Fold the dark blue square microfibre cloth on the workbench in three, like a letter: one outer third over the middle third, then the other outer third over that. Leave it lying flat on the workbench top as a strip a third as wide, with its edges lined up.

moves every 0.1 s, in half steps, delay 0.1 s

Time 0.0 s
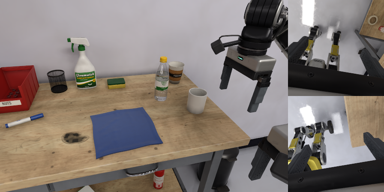C530 R566569363500600500476500597110e612527417 L557577293500600500476500597110e574534224

hold
R498500502
R487500504496504501500
R470498508491510505500e493522509
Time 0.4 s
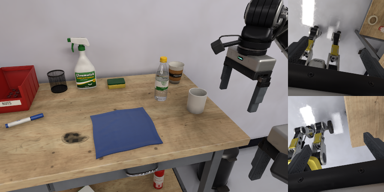C530 R565568363500600500476500597110e611527417 L557577293500600500476500597110e574534224

R451498515487516508500e486538514
R434502522484520512500e479550515
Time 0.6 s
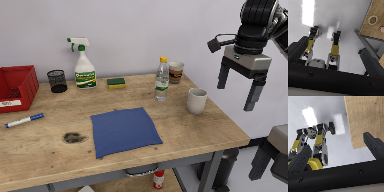C530 R563568364498600497479503598110e611529418 L557577293500600500476500597110e574534224

R418508530482524511500e470560514
R406516534480530509500e456570509
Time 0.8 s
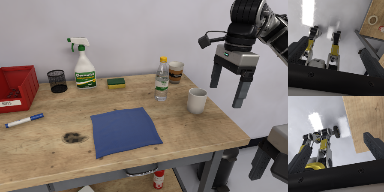C530 R556568366494599491486508599110e608535419 L557577293500600500476500597110e574534224

R395528536481532507500e445576504
R387542535483534505500e438574498
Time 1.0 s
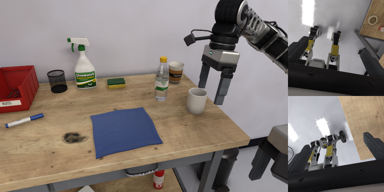C530 R546570370490598484496515599110e604542421 L557577293500600500476500597110e574535224

R384556529488534502500e429574485
R385566521494532497500e421566476 Le500500500
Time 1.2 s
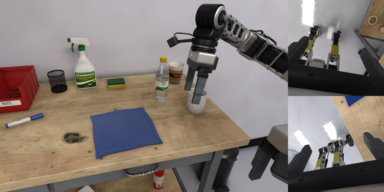C530 R534574374486597479508522597110e598550420 L557577293500600500476500597110e574534224

R391572510501528494500e416556465
R397568498507524495500e416540457
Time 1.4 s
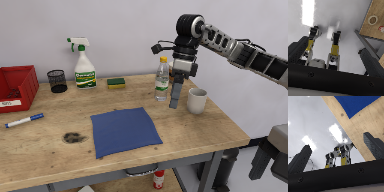C530 R522581376485596478520525595110e589558418 L557577293500600500476500597110e574534224

R408566490511522496500e420534451
R417556485517518497500e429518451
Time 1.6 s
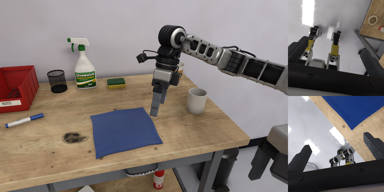C530 R511589376486597481529523593110e580563413 L557577293500600500476500597110e574534224

R429546485519514497500e439510452
R441532487518512499500e448504456
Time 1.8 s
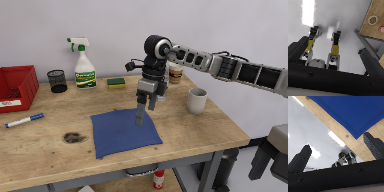C530 R502595374487598487536517592110e572565407 L557577293500600500476500597110e574534224

R455522487516510500500e457502461
R469512491514506502500e472496473
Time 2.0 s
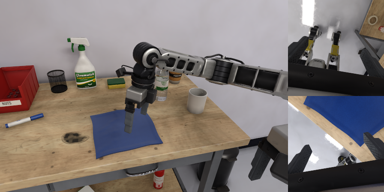C530 R496599373488599494540510591110e566566402 L557577293500600500476500597110e574534224

R483506495510502502500e486496486
Re497500495
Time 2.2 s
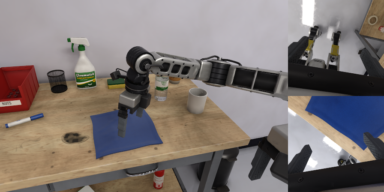C530 R492600372487599500542506591110e563565399 L557577293500600500476500597110e574534224

R498500500
hold
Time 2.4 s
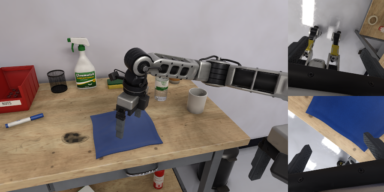C530 R491601371487599502542504591110e562565398 L557577293500600500476500597110e574534224

hold
R475508490504502503474
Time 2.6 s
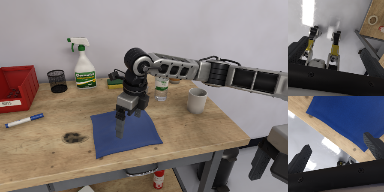C530 R491601371487599502542504591110e562565398 L557577293500600500476500597110e574534224

R448518482510502504460
R421532472516502504460
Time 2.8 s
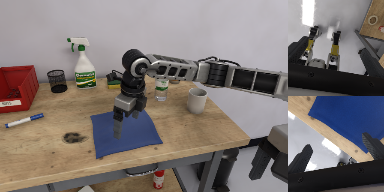C530 R488602370486599504543503590089e561565397 L557577293500600500476500597110e574534224

R412544470517504505462
R423562474512502504500
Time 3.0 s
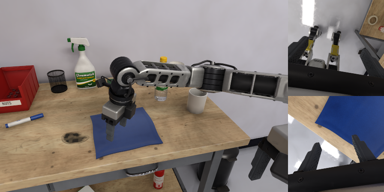C530 R479606367485598509544498590051e555566389 L557577293500600500476500597110e574534224

R442572481506500503500
R461566488
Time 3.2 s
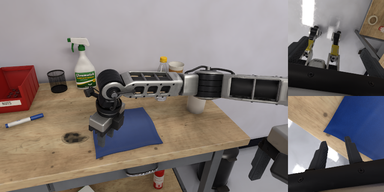C530 R471613364485598513544495590036e550566379 L557577293500600500476500597110e574534224

R477550492
R488526496
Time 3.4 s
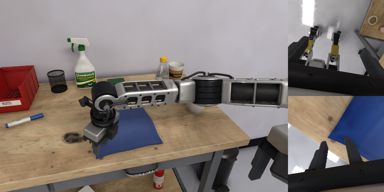C530 R468619363484598514544495590036e547568373 L557577293500600500476500597110e574534224

R496508499
hold
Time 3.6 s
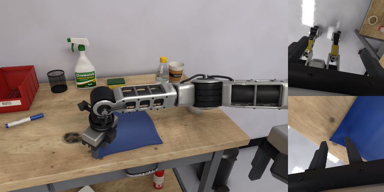C530 R467621363484598514544495590036e547568370 L557577293500600500476500597110e574534224

hold
R500502500
R496504499502500502500
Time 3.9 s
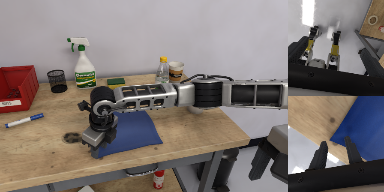C530 R467621363484598514544495590036e547568370 L557577293500600500476500597110e574534224

R494508499503500505500
R492510497503500507500
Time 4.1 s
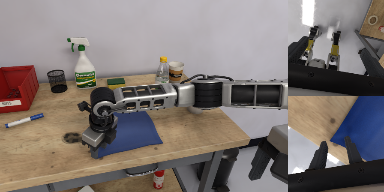C530 R466622363482597514544495590036e547569370 L557577293500600500476500597110e574534224

R492510497503500507500
R492508497
